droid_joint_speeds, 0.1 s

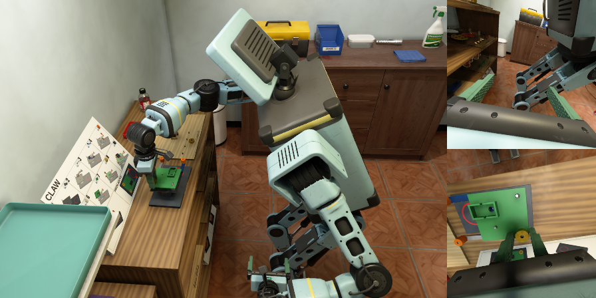R joints 122 -13 -96 43 99 -90 56, 575 86 955, -1 -1 -100, -1 100 -1, 33. L joints -16 32 20 109 -70 96 -107, 166 287 753, -8 -96 -27, -100 8 1, 110. Torso joints 405. Base. Camera 260 990 1839, 5 -77 -63, -100 -2 -4

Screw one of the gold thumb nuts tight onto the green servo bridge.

[-0.06, 0.05, 0.14, 0.13, -0.22, -0.01, -1.95, 0.70, 0.00, 0.00, 0.00, 0.00, 0.00, 0.00, 0.00, 0.00, 0.000, 0.000, 0.000, 0.00]
